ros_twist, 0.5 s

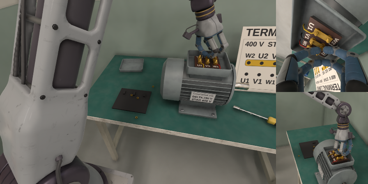R 844 -345 232, -1 -37 -93, 85 49 -21, 5, tips 18 -10 131, 18 11 131, -18 6 130, -18 -6 130. Base. Camera 275 -214 535, 70 23 -68, 25 -96 -7

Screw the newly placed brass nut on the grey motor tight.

twist: {linear: {x: -0.012, y: -0.002, z: 0.000}, angular: {x: 0.01, y: 0.00, z: -0.69}}
gripper: {position: 0.000}
thumb: {thumb_x: 0.000, thumb_y: 0.000, thumb_z: 0.000}
index: {index_x: 0.000, index_y: 0.000, index_z: 0.000}
middle: {middle_x: 0.000, middle_y: 0.000, middle_z: 0.000}
ring: {ring_x: 0.000, ring_y: 0.000, ring_z: 0.000}
cmd_vel: {linear: {x: 0.000, y: 0.000}, angular: {z: 0.000}}
